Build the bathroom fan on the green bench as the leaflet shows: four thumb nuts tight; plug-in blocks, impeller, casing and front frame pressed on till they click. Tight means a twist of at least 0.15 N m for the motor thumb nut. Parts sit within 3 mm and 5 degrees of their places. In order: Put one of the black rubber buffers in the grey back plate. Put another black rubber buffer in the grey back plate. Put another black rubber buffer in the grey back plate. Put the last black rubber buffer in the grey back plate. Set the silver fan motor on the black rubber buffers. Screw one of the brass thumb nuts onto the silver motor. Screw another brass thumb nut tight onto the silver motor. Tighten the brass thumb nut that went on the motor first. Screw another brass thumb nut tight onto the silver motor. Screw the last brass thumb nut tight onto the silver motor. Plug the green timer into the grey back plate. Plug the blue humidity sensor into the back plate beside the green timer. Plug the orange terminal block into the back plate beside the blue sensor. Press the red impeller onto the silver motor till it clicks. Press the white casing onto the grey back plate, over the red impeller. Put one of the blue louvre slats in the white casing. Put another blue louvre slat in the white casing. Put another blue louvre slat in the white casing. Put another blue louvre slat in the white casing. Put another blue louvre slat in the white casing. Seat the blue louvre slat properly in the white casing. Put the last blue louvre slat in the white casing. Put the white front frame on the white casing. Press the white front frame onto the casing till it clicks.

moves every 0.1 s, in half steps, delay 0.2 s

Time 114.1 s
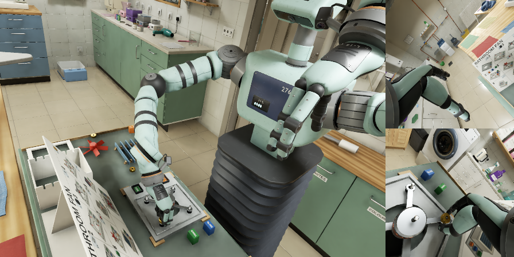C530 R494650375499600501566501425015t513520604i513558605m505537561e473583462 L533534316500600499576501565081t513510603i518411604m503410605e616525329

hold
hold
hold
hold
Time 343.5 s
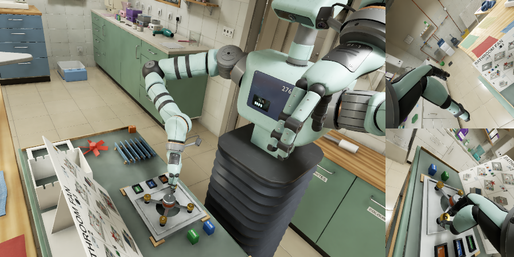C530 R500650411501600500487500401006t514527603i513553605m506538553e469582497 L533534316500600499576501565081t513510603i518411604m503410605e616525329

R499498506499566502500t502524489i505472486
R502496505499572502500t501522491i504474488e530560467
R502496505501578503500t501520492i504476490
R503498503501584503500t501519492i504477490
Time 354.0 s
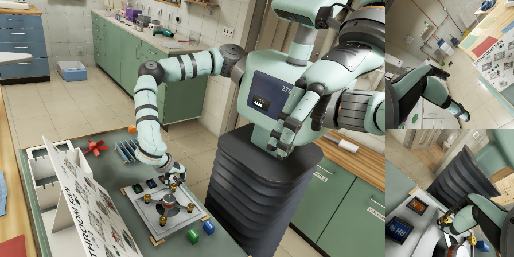C530 R500650411500600500590500545011t513522605i513555606m505536562e471572460 L533534316500600499576501565081t513510603i518411604m503410605e616525329

R500498500499576502500t503526490i505474488m500500497
R498498499498588499500t503525490i505474488e483494564
R498496499498588499500t503522491i505477490m500500497
R497496501498582499500t502520492i504479491
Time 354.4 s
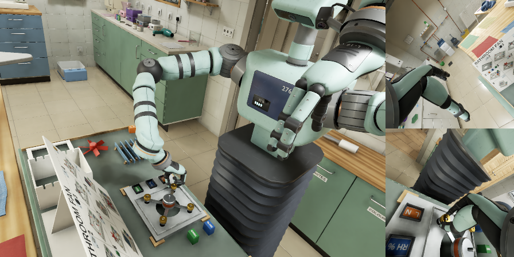C530 R500650410499600501600501510006t513525604i513552605m506536561e468572468 L533534316500600499576501565081t513510603i518411604m503410605e616525329

R497496501498576499500t502517494i504481493m500500497e490476542
R497496501498568499500t501515495i503483494
R497496503500560500500t501514495i502484494m500500497
R497498503499548502500t502512496i500485494
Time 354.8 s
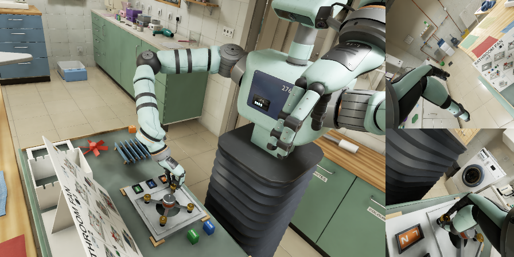C530 R500650410500600501587501450006t513526604i514553605m506537558e465568480 L533534316500600499576501565081t513510603i518411604m503410605e616525329

R497498503499538502500t502511497i501485495m500500498
R497498503499534502500t501514495i501482493m500501498
R500498504500534500500t502519493i503477490e501486498
R502498505501542498500t501519493
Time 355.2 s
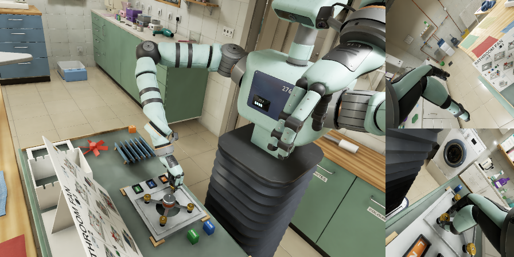C530 R500650410500600501562501421006t514526604i514554606m506537555e465559480 L533534316500600499576501565081t513510603i518411604m503410605e616525329

R498498505500554500500t502522491i505475489
R495496507497558501500
R497496507497560503500i505476490
R498498505498560504500t501520493
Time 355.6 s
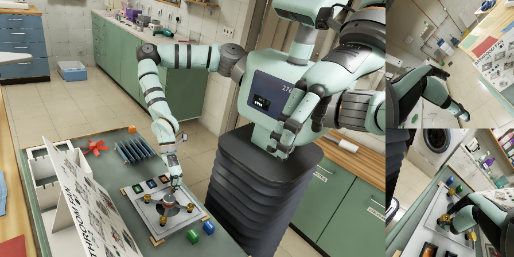C530 R500650410501600502539501408007t513526604i513552605m506538553e465566487 L533534315500600500576501565081t513510603i518411604m503410605e616525329

R498498505499560502500t500518493i504477490
R498496505499560502500t499517494i504478491e514548504
R499498506499560502500t499514495i503481492
R501498507499562502500t500513496i500481493
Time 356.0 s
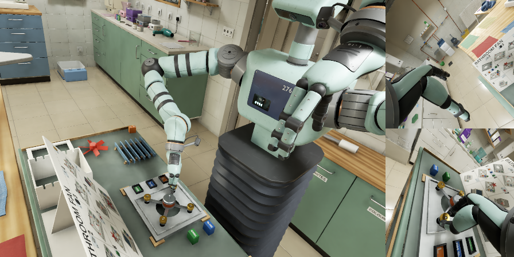C530 R500650411500600500490501401006t515527604i513554606m506538553e468581496 L533534316500600499576501565081t513510603i518411604m503410605e617525329

R501498507499566502500t501514495i499480492
R501498507501572503500t502521492i502474488e528562466
R502498505502578501500
R502498505501584503500i504476489
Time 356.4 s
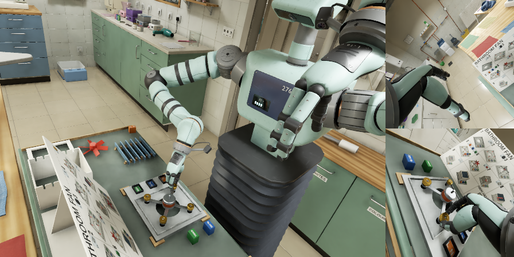C530 R500650411500600500446500416007t514526604i515553606m506538553e472592493 L533534315500600500576501565081t513510603i518411604m503410605e616525329

R503496503501578503500t500520492i504477490
R503496503499544502500
R503498503499514502500t501519493i503478491e520524494
R503498503501502503500i502479491
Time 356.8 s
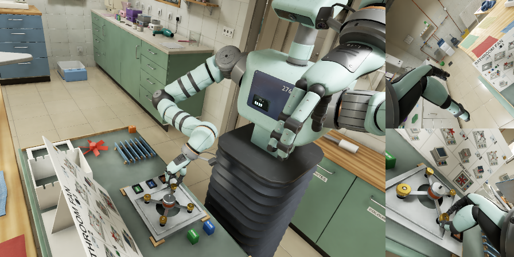C530 R500650411501600500408501461007t514526604i514553605m506538553e483609485 L533534315500600499576501565081t513510603i518411604m503410605e616525329

Rt501518494
R500496504t501517494i504480492
R500496504500498500500t500511497i502486496
R501498503500490500500t500503499i499497499
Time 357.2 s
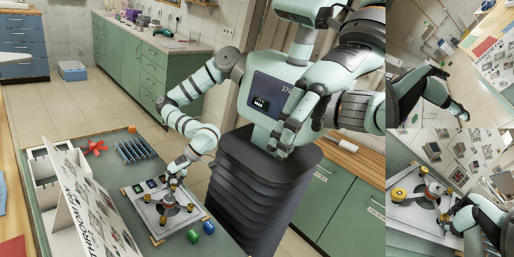C530 R500650411500600500406500467007t514526604i513553605m506538553e485612484 L533534316500600499576501565081t513510603i518411604m503410605e616525329

R502498501502474501500t500499500i499501500
R502498501502442501500t500499500i499501500
R501498503501414498500t500498500i500501500
R501498503501402498500t500498500i500502500e442402547
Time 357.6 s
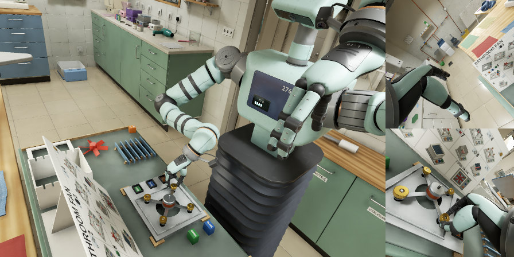C530 R500650411499600500409499459009t514525604i513554606m506538553e483609485 L533534316500600499576501565081t513510603i518411604m503410605e616525329

R501496503499400497500t500496500i500503499
R501496503499400497500t500497500
R503496503501400498500
R504496502501400498500m500499502e469400480
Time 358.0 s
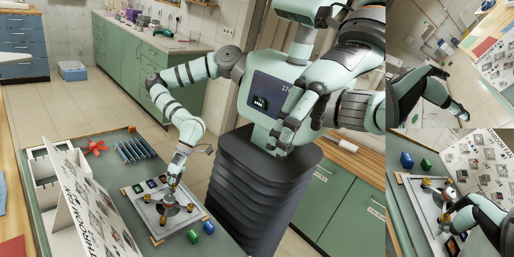C530 R500650411499600501448500415012t514523604i513557606m506538553e472591494 L533534316500600499576501565081t513510603i518411604m503410605e616525329

R502496501500408496500i500499500
R498494499499432497500t499500500m500500503
R498494499499454497500m500500505
R502496501501460498500m500500505
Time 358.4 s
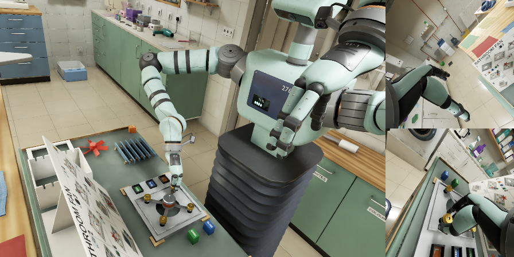C530 R501650411499600501527501404015t514520604i513559605m506537555e466571491 L533534316500600499576501565081t513510603i518411604m503410605e616525329

R497496501500464500500m500500505e504452447
R496496500501462503500m500500503e501518498
R504498502502436501500
R505498504501412498500
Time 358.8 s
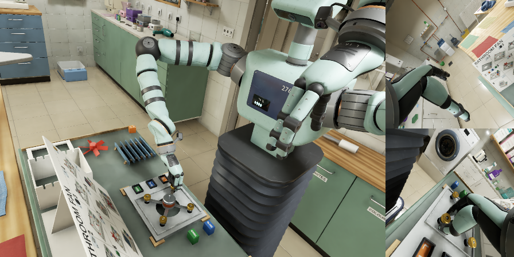C530 R500650411499600500556500417015t513520604i513559605m506536560e465556479 L533534316500600499576501565081t513510603i518411604m503410605e616525329

R503496503499404497500
R502496501501402498500e512530442
R503496499503402499500
R503496499502404501500
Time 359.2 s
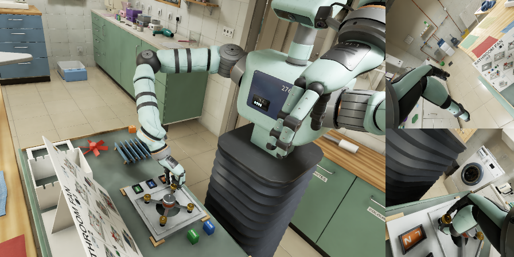C530 R500650411499600500592501462015t513520604i513559605m506536562e466569479 L533534316500600499576501565081t513510603i518411604m503410605e616525329

R502498501499416502500e521504428
R502498501499434502500
R501498503501462503500m500500501
hold
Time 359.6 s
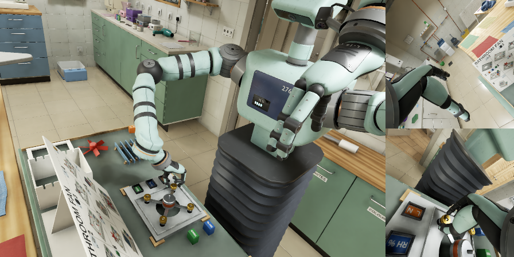C530 R500650411501600499595500530015t513520604i513559605m506536562e469572465 L533534315500600499576501565081t513510603i518411604m503410605e616525329

R498498504502498501500
hold
hold
R502496501499502502500t499502500i500498500
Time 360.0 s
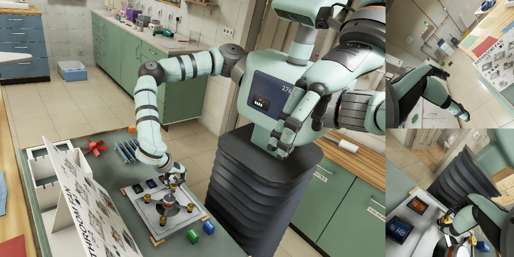C530 R500650411500600500589500546015t513520604i513559605m506536562e471572460 L533534316500600499576501565081t513510603i518411604m503410605e616525329

R503496499499506502500t499504500i500496500
R502496501500512500500
R499498502500524500500t500504500i500496500
R499498502500550500500t501500500i500499500
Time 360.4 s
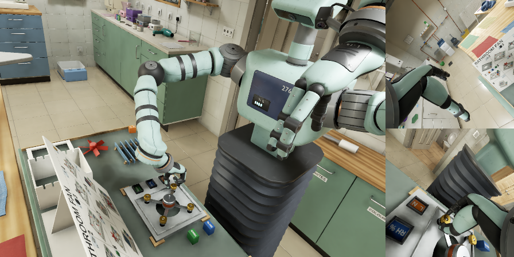C530 R500650411499600500590500544012t513522604i513557605m506536562e471572460 L533534316500600499576501565081t513510603i518411604m503410605e616525329

R500498500498576499500t501511497i502489497m500500499
R499498502498588499500t503527489i505474488m500500497e482492562
R497498501498588499500t506539478i508463477
R497496501498582499500m500500497
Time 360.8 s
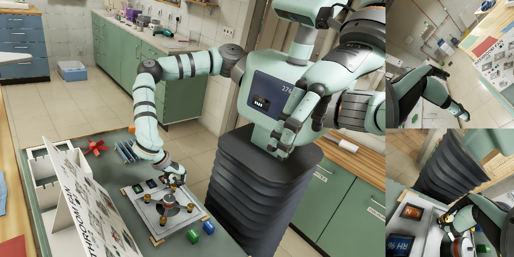C530 R500650410499600501598500518009t513524604i513555605m506536562e468572468 L533534316500600499576501565081t513510603i518411604m503410605e616525329

R497496501500576500500t506538478i508463476m500500497
R497496503500568500500t505537478e493470530
R497496503497562501500t505535480i507465479m500500497
R498498504497550501500t504531484i506467482
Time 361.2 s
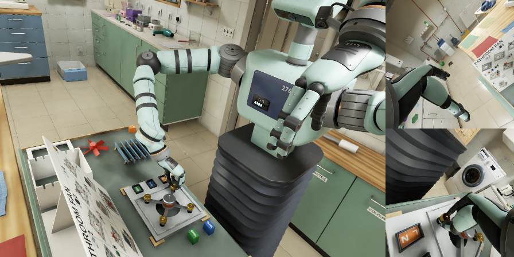C530 R500650410500600501590500456005t513527604i513553605m506537559e466568480 L533534316500600499576501565081t513510603i518411604m503410605e616525329

R498498504500540500500t503528487i505470485m500500497e500452480
R497498503500536500500t503525488i504473487e503450469
R500498504500538500500t503523490i504475489m500501498e499502513
R502498505500546500500t502520492i503476490
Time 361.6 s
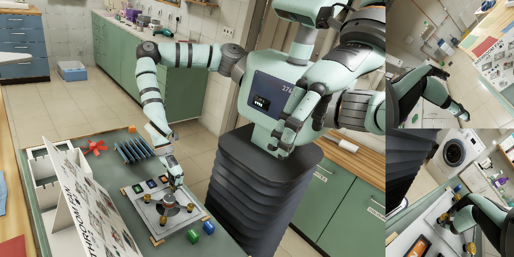C530 R500650410500600500561500421005t513527604i514554605m506537555e465559480 L533534316500600499576501565081t513510603i518411604m503410605e616525329

R498498504500556500500i503477490
R498498505499560502500i503478491
R498498505499560502500t504522491i502476489
R498498505499558502500t506528487i502469484
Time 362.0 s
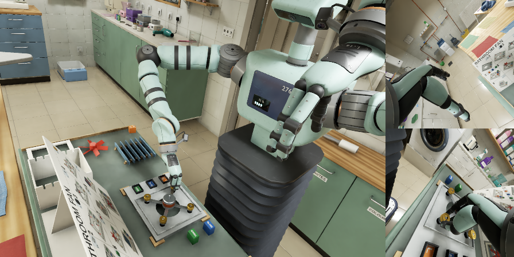C530 R500650410501600501531501405006t512527604i515554605m506538553e465568489 L533534316500600500576501565081t513510603i518411604m503410605e616525329

R499498506499558502500t507532483i503465479
R499498506499560502500
R499498506499562502500t505531484i506467482
R499498506499562502500t503529486i506469484e519550482
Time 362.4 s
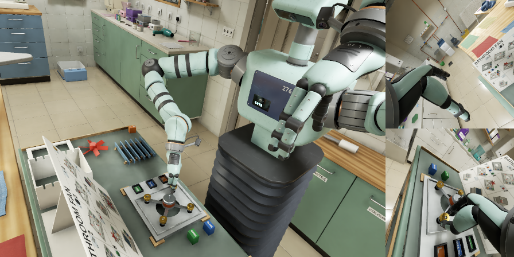C530 R500650411501600501487501401006t513527604i514554605m506538553e468582496 L533534315500600499576501565081t513510603i518411604m503410605e616525329

R502498505499566502500t501527487i506472486
R503498503501574503500t498524489i505474488
R503498503502580501500t497522491i504476490e542574455
R504498502499586502500t497521492i504478491
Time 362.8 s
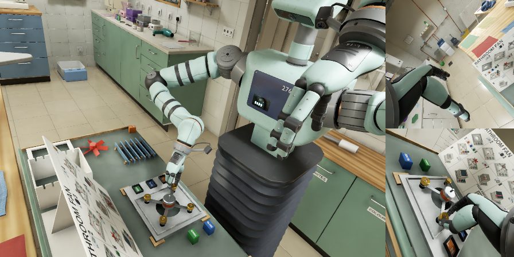C530 R499650411501600500448500415006t518527604i513553605m506538553e473593493 L533534316500600499576501565081t513510603i518411604m503410605e616525329

R504496502499568502500t498520492
R502498501501532503500t500520492i502479491e529532478
R501498503t501519493i502480492
Rt502519493
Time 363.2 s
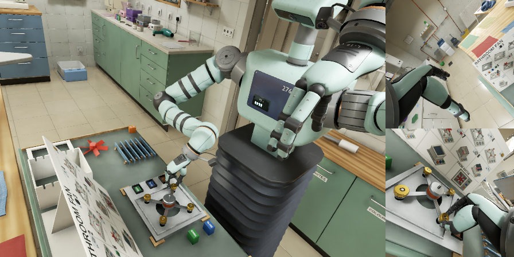C530 R500650411501600499407500463006t513526604i514553605m506538553e484610485 L533534315500600499576501565081t513510603i518411604m503410605e616525329

R500498504500500500500t502521492i503478491
R501498503500496500500t501511497i502489497
R502498501500488500500t499500500i499500500
R502498501500466500500t500499500i496501500
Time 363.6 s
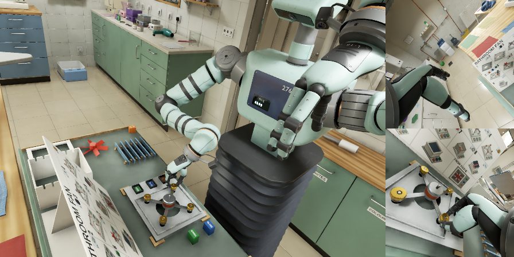C530 R500650411499600500406500467007t513526604i515553605m506538553e485611484 L533534316500600499576501565081t513510603i518411604m503410605e616525329

R502498501501432498500t501499500i499501500
R502498501501410498500t501498500i500501500
R501498503501402498500t500497500i500502500e448406545
R500496504499400497500t500496500i500503499
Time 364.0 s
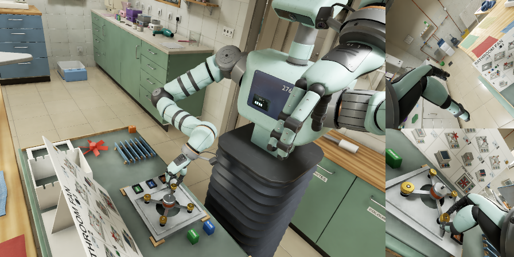C530 R500650411499600500414499450009t512525604i513555606m506538553e478603487 L533534316500600499576501565081t513510603i518411604m503410605e616525329

R501494503499400497500t500497500
R501496503499400497500t500499500
R504496502500400496500t500499500m500500501e472396470
R502494501499414497500i500499500m500499503
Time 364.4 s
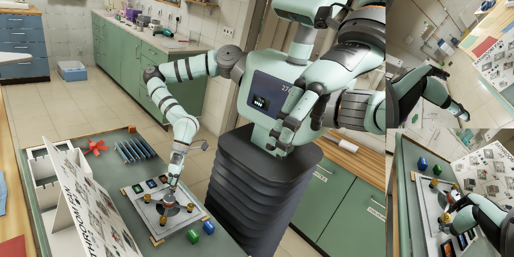C530 R500650411499600501478501402015t513521604i514559605m506538553e469584495 L533534316500600499576501565081t513510603i518411604m503410605e616525329

R496494498498442499500
R498494499501460498500i499499500m500499505
R504496502501464498500m499500505e504420421
R497496501500466500500i499500500m499500505e503462458
